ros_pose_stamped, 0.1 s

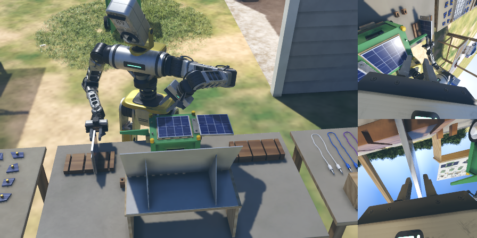R 406 -94 119, 90 43 0, -43 90 0, 31. L 419 290 414, -6 -64 -77, -7 -76 64, 30. Base. Camera 1622 785 1334, -75 -27 -61, -34 94 0
right_pose: {position: {x: 0.4057, y: -0.0937, z: 0.1192}, orientation: {x: -0.158, y: 0.690, z: 0.154, w: 0.689}}
right_gripper: {position: 0.0305}
left_pose: {position: {x: 0.4192, y: 0.2897, z: 0.4142}, orientation: {x: 0.939, y: -0.042, z: -0.015, w: 0.341}}
left_gripper: {position: 0.0298}
base: {forward: 0.0000, left: 0.0000, turn_left: 0.000}

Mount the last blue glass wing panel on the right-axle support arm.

right_pose: {position: {x: 0.4057, y: -0.0938, z: 0.1202}, orientation: {x: -0.158, y: 0.690, z: 0.154, w: 0.689}}
right_gripper: {position: 0.0000}
left_pose: {position: {x: 0.4190, y: 0.2897, z: 0.4141}, orientation: {x: 0.939, y: -0.042, z: -0.015, w: 0.341}}
base: {forward: -0.0001, left: 0.0000, turn_left: 0.000}
